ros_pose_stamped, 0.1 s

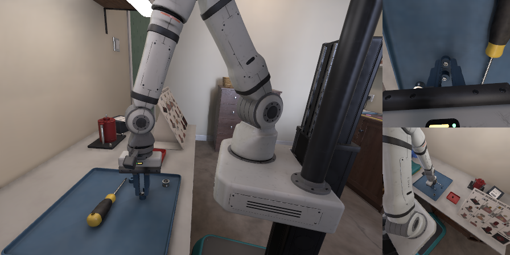R 378 207 811, 0 0 -100, 95 30 0, 15. Base. Camera 156 613 1164, 19 -93 -31, -97 -22 6
pose: {position: {x: 0.3782, y: 0.2070, z: 0.8110}, orientation: {x: 0.592, y: 0.806, z: -0.002, w: 0.002}}
gripper: {position: 0.0150}
base: {forward: 0.0000, left: 0.0000, turn_left: 0.000}

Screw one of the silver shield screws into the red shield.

pose: {position: {x: 0.3783, y: 0.2070, z: 0.8108}, orientation: {x: 0.592, y: 0.806, z: -0.001, w: 0.002}}
gripper: {position: 0.0091}
base: {forward: 0.0000, left: 0.0001, turn_left: 0.000}
